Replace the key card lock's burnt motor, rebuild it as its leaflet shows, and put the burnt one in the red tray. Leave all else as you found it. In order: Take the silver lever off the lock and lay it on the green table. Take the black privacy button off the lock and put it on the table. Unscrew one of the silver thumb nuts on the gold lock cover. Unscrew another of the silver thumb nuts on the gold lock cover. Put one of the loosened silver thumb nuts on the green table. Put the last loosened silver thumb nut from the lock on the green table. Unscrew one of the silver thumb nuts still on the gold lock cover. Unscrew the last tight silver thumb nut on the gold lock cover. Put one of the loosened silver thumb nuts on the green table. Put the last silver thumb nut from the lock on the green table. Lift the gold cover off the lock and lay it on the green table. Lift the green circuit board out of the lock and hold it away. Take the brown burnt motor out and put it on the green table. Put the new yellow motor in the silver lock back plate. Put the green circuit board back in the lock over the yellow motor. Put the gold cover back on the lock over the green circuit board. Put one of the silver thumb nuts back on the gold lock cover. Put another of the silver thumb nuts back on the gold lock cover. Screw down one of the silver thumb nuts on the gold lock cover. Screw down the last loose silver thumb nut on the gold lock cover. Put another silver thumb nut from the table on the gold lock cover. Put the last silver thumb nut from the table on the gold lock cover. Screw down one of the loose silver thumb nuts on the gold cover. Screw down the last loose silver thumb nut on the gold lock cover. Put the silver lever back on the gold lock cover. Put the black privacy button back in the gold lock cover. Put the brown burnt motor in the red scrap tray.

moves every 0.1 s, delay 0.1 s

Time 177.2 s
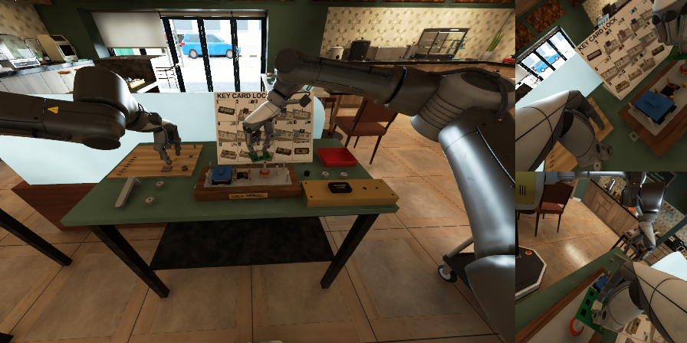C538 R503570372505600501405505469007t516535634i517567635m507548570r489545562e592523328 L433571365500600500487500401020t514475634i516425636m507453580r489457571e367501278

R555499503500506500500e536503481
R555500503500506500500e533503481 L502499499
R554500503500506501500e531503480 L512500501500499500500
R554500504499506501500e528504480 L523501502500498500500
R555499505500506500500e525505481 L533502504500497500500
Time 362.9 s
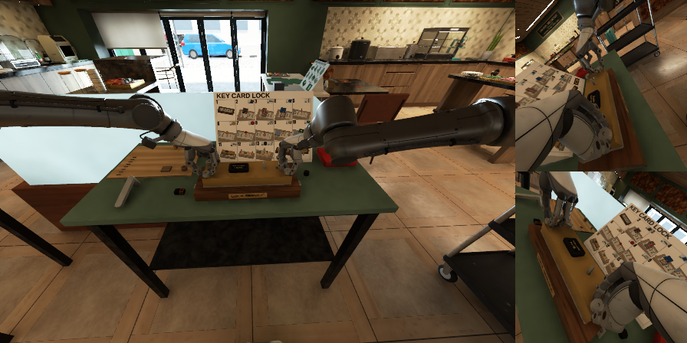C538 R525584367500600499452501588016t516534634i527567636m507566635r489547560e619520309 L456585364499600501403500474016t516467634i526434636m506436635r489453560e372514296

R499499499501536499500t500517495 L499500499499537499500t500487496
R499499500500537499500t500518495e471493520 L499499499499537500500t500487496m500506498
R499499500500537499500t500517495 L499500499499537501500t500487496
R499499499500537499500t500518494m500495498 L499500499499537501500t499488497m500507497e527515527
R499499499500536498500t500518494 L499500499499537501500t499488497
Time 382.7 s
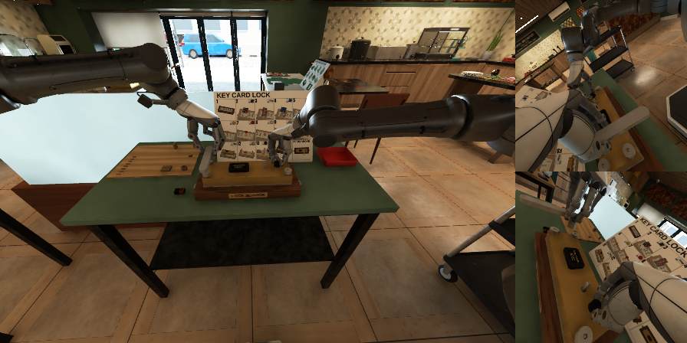C538 R517582375500600499432500574010t516535634i525565636m506557635r489547560e613523315 L461567368500600494400500495018t516468634i526434636m507434635r488454560e381515305

R500505498t498521493i497481493 Lt499480493
R500499499t498521493 Lt499480493
Rt498521493 Lt499480493
Rt498521493 Lt499480493
Rt498521493 Lt499480494
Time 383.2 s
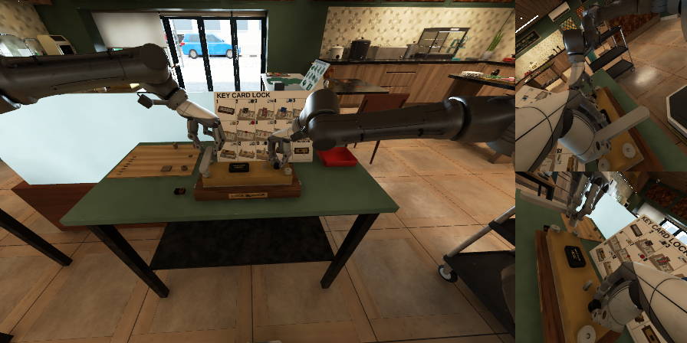C538 R517584375500600499432500574010t516535634i526565636m506557635r489547560e613523315 L461567368500600494400500495018t516468634i526434636m507434635r488454560e381515305

Rt498521493 Lt499480494
Rt498521493 Lt499480494
Rt498518494i497484494 Lt499479494m500507498
Rt499508498i499493498 Lt499479494
R500499498t500499500i500501500m500501500 Lt499479493
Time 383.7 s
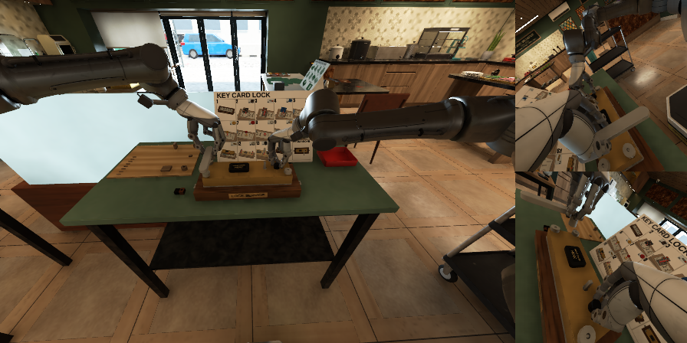C538 R517584375500600499432500574010t516535634i526565636m506557635r489547560e613523315 L461567368500600494400500495018t516468634i526434636m507434635r488454560e381515305

Lt499480493
Rm500501500 Lt499480493m499508497
R500500499t500499500i499500500m500502500 Lt499480493
Rt500498500i499502500m500503500 Lt499480494
Rt499494499i499505499m500509500r500499502 L509499499t499480494
Rt499493500i500508499m500517501r500498506 L521498500499500500500t499480494
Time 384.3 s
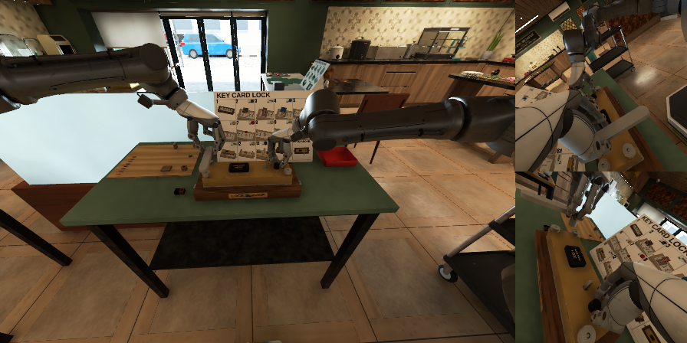C538 R517584375500600499432500574015t515532634i526568636m506559635r489547560e613523315 L461567368500600494400500495018t516468634i526434636m507434635r488454560e381515305

R501492499t499494500r500497507 L533497501499500501500t499480493
R502483499m501508500r500498507 L541497501499500501500t499479493i498512495m500507497e529496519
R507473498501501500500t500501500r500499505 L546497501498500501500t499479493e534495520
R516467496501502500500t500501500 L548497501t499480493e537496521
R531474494500503500500 L549498501499499501500t499480494e538498520
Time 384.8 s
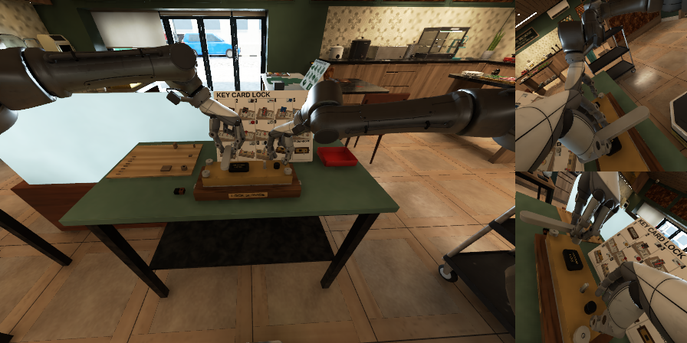C538 R518578375500600500433500574034t514525634i526576635m507576635r489544570e614520313 L479566369499600491400498495018t516468634i526435636m507434635r488454560e393513313

R545486493500503499500i500499500r500500501 L549499501499499501500t499480494e540499519
R553494493500502499500 L544501501499500500500t499480494e537501516
R553496491500502500500 L536502500499500500500t499480494
R548497491500503500500 L522506500t499479493
R543498491 L510509499t499479493
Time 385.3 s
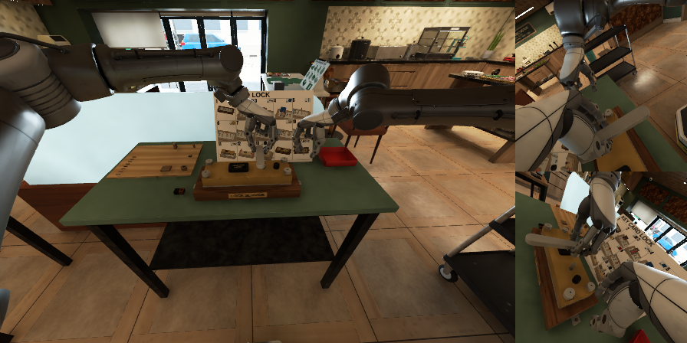C538 R541570372500600500436499577033t515526634i526575635m507576635r489544571e628517297 L503567370497599488400496495018t515468634i526435635m507434635r488454560e412511321

R534499493499502499500 L501508499t499479493
R525499495 Lt499480494
R514499497 Lt499480494
Lt499480494
Lt499479494
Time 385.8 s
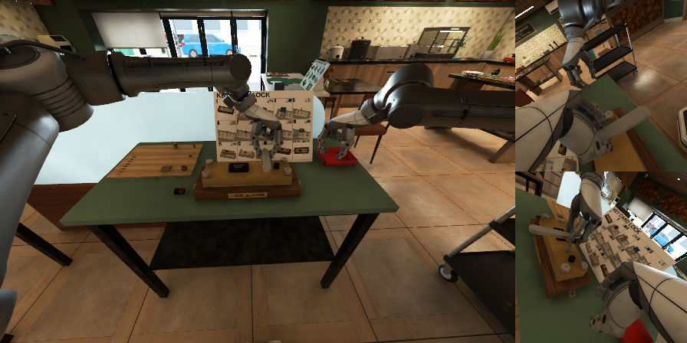C538 R558570369500600500439500579033t515526634i526575635m507576635r489544571e636518285 L505570370497599489400496495018t515468634i526435635m507434635r488454560e414513322

Lt499479493
Lt499479493
Lt499480493
Lt499480493
R498499499 L498499498499500500500t499480494
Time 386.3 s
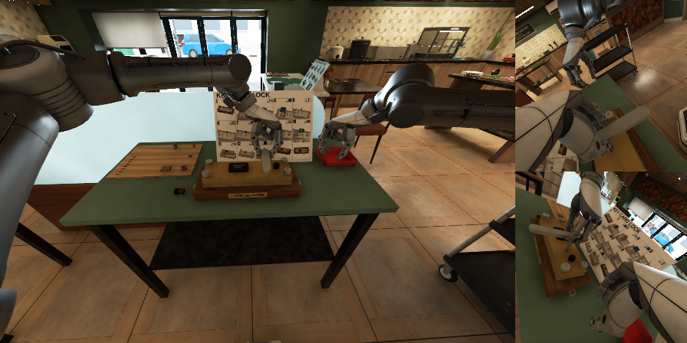C538 R558570369500600500439500579033t515526634i526575635m507576635r489544571e636518285 L505570370497599489400497495018t516468634i526435635m507434635r488454560e414513322

Lt499480494
R498499499 Lt499480494
Lt499480494
Lt499479494
L499499499501499500500t499479493
L499501500503498500500t499480493
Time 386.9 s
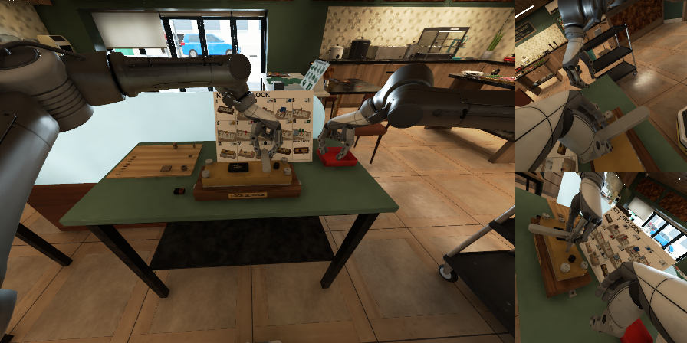C538 R558570369500600500439500579033t515526634i526575635m507576635r489544571e636518285 L505570370497599488400496495018t515468634i526435635m507434635r488454560e414513322

L499503500504498500500t499480493
L499503499t499480494
L499504499501500499500t499480494
L499505499t499480494
L499504499t499480494
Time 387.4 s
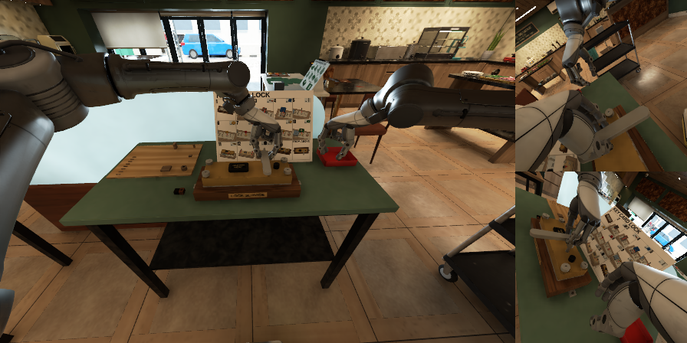C538 R558570369500600500439500579033t515526634i526575635m507576635r489544571e636518285 L505573370498600492400497492018t515468634i526435635m507434635r488454560e412513322

L499504498t499479494
L500504498t499479494
L499504499t499480493
L499504499t499480493e503502502
L499505498t499480493
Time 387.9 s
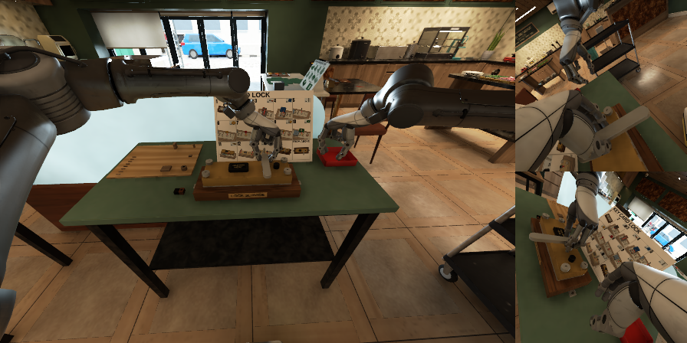C538 R558570369500600500439500579033t515526634i526575635m507576635r489544571e636518285 L505576370498600492400497492018t515468634i526435635m507434635r488454560e412515322

L499504498t499480494
L499504498t499480494
L499504499t499480494
L499504499t499480494
L499503499t499479494
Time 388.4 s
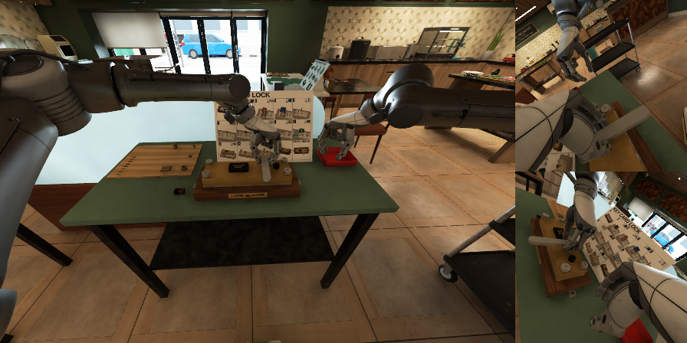C538 R558570369500600500439500579033t515526634i526575635m507576635r489544571e636518285 L505579370498600492400497493018t515468634i526435635m507434635r488454560e412515323

L499498499t499479493
Lt499479493
Lt499480493
Lt499480493
Lt499480494
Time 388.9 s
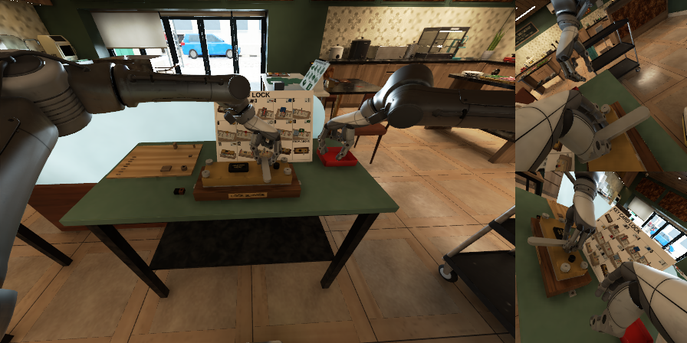C538 R558570369500600500439500579033t515526634i526575635m507576635r489544571e636518285 L505579370498600492400497493018t516468634i526435635m507434635r488454560e412515323

Lt499480494
Rt500499500i500502500m500501500 Lt499488497i498507498m500504499
L498498500t500498500i500501500m500501500
Lt500501500i500499500m500499500
hold
Lt500501499i500500499m500500499
Li500500499m500499499
L499500499t499504500i500496500m500496500
Lt499507500i500490500m500491500r500502504
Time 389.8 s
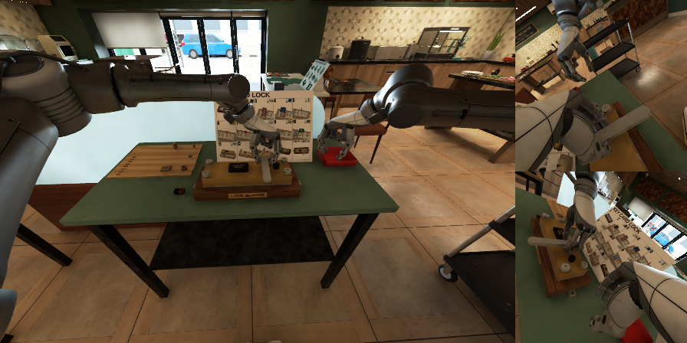C538 R558570369500600500439500579035t514525634i526577635m507577635r489544571e636518285 L505578370498600492400497492022t515470634i527432635m507431635r488454560e412516323

L499495499t498509500i499488500m500489500r501503507
L498483498t498510500i499488500m499489500r501502508
L492473497t498511500i499490500m499490500r500501506
L478469495t498511500i500490500m500490500r500500504e487488491
L464473494t498511500i500490500m500490500e476490486
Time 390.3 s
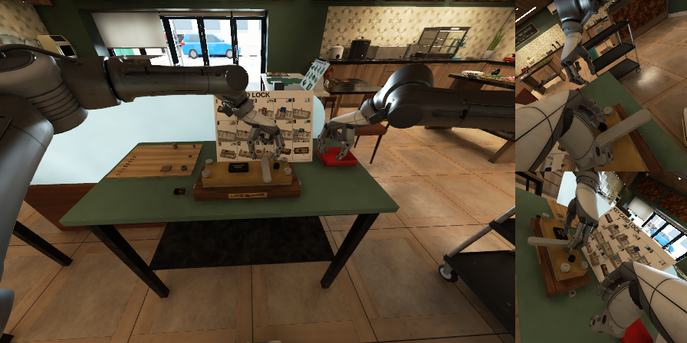C538 R558570369500600500439500579035t514525634i526577635m507577635r489544571e636518285 L504573370498600492400497492051t513483634i525416635m507416635r489457569e410513321

L453483494t498511500i500489500m500489500e468496484
R494498499 L447492494500499500500t498510500i500489500m500489500r500500501e463501482
R484495498 L445495493500495501500t498510500i500490500m500489500e461500478
R472494496 L444495492500492501500t498510500i500490500m500490500e461498474
R460495495 L444495492500491500500t499510499i500491500m500490500e462498471
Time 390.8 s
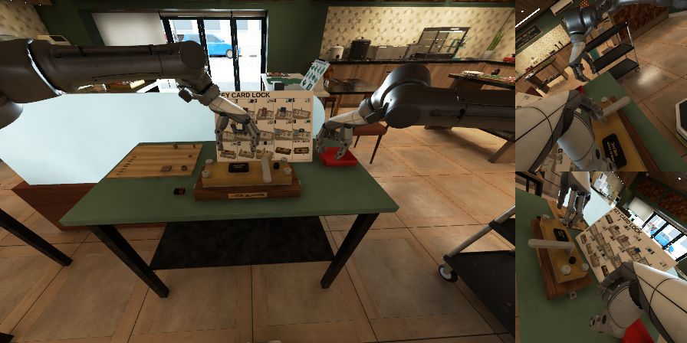C538 R555569369500600499439500579035t514525634i526577635m507577635r489544571e635518287 L480564368498600493401497489086t510501634i526398635m507398635r489457571e392510311

R451498494500501500500 L444496492501490500500i500494500m500492500e465500470
R447500495500504500500 L445496492501490501500i500497499e468501469
R445500496500506500500 L446495492500490501500e471502470
R445500496501507500500 L447496492500491500500e473502469
R446500496501508500500 L447498491501491500500i500496499
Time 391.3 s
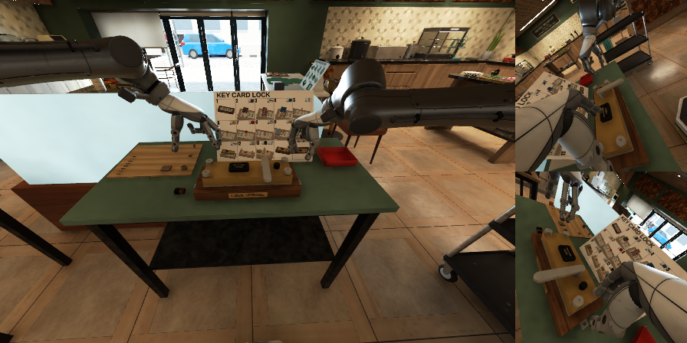C538 R530568367500600499443501582035t514525634i526577635m507577635r489544571e623516303 L451562364499600494404498471104t509510633i525391636m507387635r489457571e372509293

R446501496500508501500 L446498490501490501500
R445500496500508501500 L446497490501490501500
R444499497501507500500e447494531 L447497490501490501500e482503469
R444498497501507500500e444492526 L447496491501490501500e485502471
R446498497501508500500 L447494492501491501500e488503473
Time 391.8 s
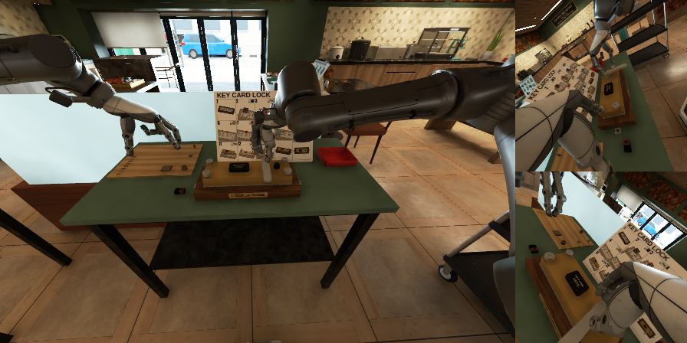C538 R500569366500600499455501590035t514525634i526577635m507577635r489544571e599514321 L421561360500600496411499454104t509511633i526388635m507387635r489457571e359512274

R447498496501508501500 L448494493500491501500
R447498496500507501500 L449493493501490501500
R446498496500507500500 L450493492501490501500
R446499496501507500500e439496506 L450494491501490501500
R446499496501508501500 L451495492501490501500
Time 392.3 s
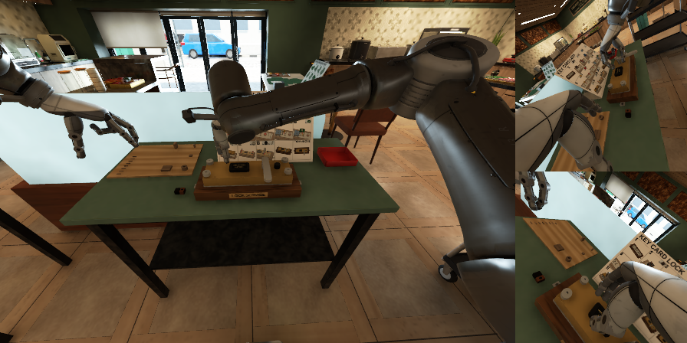C538 R470568365501600499469502595035t514525634i526577635m507577635r489544571e568511330 L393559356500600498421499439104t509511633i526388635m507387635r489457571e353514259

R448498496501508501500 L453495492501491500500
R448499497501507501500 L459496492500493500500
R447500497501507500500 L469497494500495501500
R452508497501508500500e441507488 L480497496501496501500
R463525497501508501500 L491498498
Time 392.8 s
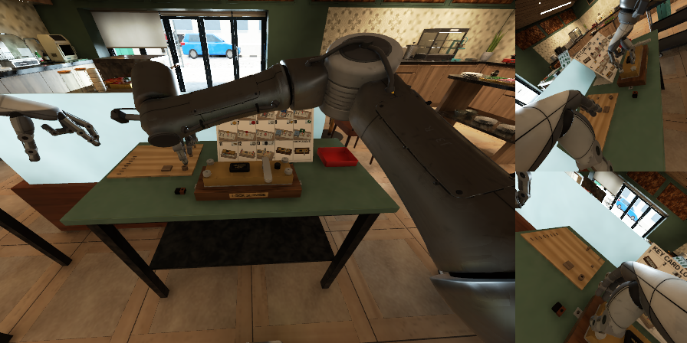C538 R441569363501600499483502599035t514525634i526577635m507577635r489544571e535511329 L369557353501600500431500427104t509511633i526388635m507387635r489457571e351516250

R477539498501507501500
R492545500501505501500
R500541501501504501500
R503533500e495519503
R502521499
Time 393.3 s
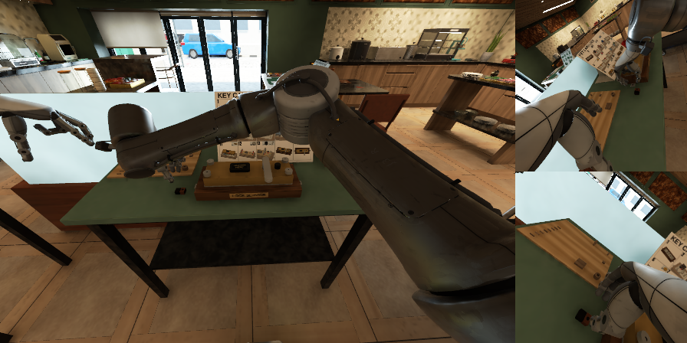C538 R430588363500600499495501600035t514525634i526577635m507577635r489544571e520523328 L367557353501600500432500426104t509511633i526388635m507387635r489457571e351516249

R502509498
hold
R502499500
R501499500
hold
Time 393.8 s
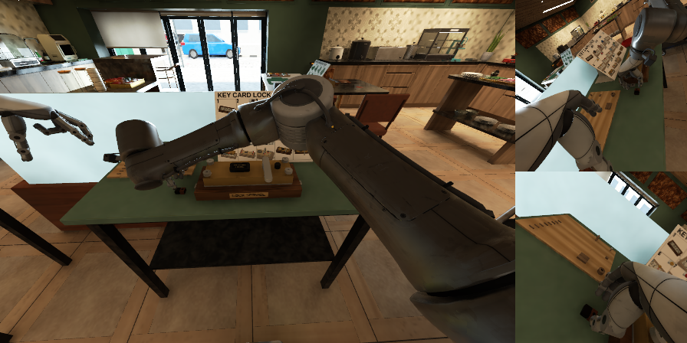C538 R430593363500600500495500600035t514525634i526577635m507577635r489544571e520525329 L367557353501600500432501426104t509511633i526388635m507387635r489457571e351516250

hold
R502499499 L503499499
R503499499
hold
L502498499
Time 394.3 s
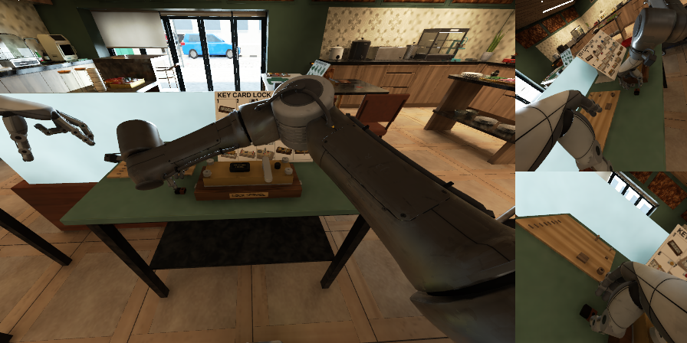C538 R430594363500600500495500600035t514525634i526577635m507577635r489544571e520525329 L367557353500600500432500426104t509511633i526388635m507387635r489457571e351516250

hold
hold
R502507499 L501499499
R503519499500501500500
R503524499500502500500
R502520499
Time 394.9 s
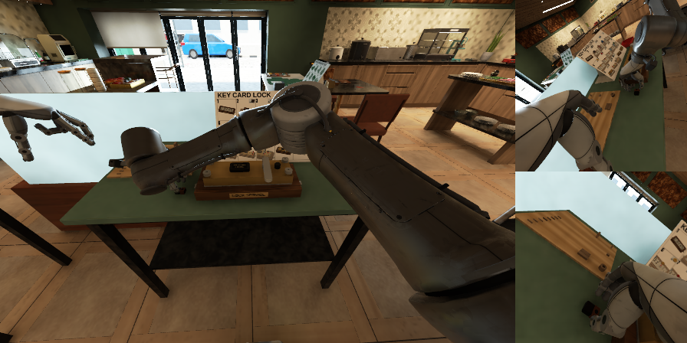C538 R431599363500600499496501600035t514525634i526577635m507577635r489544571e520528329 L367557353500600500432500426104t509511633i526388635m507387635r489457571e351516250

R501511499
R501504499
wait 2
Rt500501500i500499500
Rt501505500i500495500m500496500
R501498499i500495500
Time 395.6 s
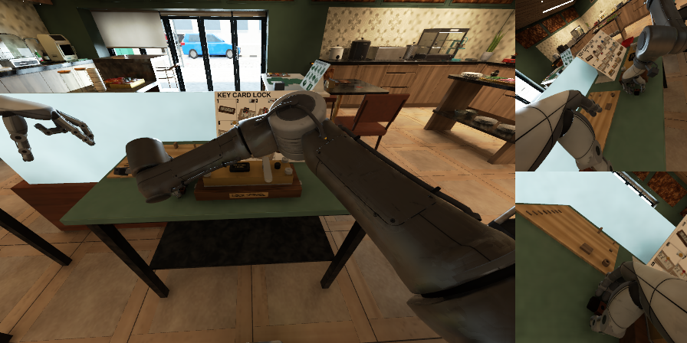C538 R431604363500600499497501600035t514525634i526577635m507577635r489544571e520532330 L367557353501600500432500426104t509511633i526388635m507387635r489457571e351516250

Rt501505500i500495500m500496500
Rt501504500i500495500m500496500
Rt501504500i500495500m500496500
Rt501504500i500494500m500496500
Rt500499500i500499500m500496500
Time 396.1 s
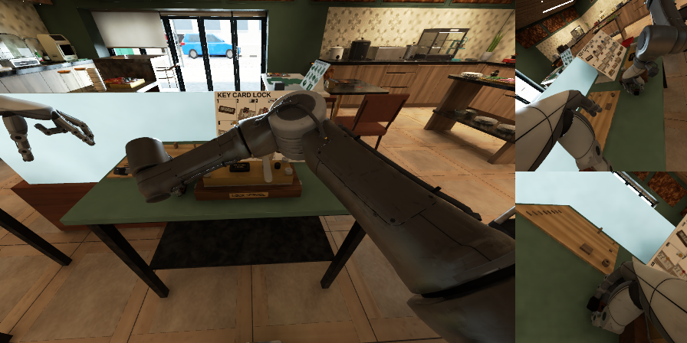C538 R431603363500600500497500600021t516532634i526569636m507570635r489544571e520531330 L367557353501600500432500426104t509511633i526388635m507387635r489457571e351516250

Rm500495500
Rt501505499i499496499m500499500
Rt501513497i499493498m499499499r500500497
Rt502518496i499492498m499497498
R501498499t502516495m500495497r500500497
